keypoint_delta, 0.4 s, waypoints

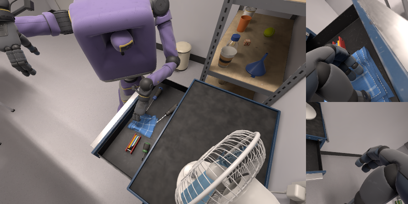R -423 295 379, 0 100 0, 22 0 -97, 83, tips 17 -11 104, 26 92 107, 7 92 107. L -123 735 402, -3 100 1, 35 0 94, 31, tips 16 -17 106, 26 -64 107, 7 -64 107. Camera 772, -5 83 56, 100 6 0

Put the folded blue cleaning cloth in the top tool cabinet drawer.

L513499480478493538448495517t500508500i500493500m500493500
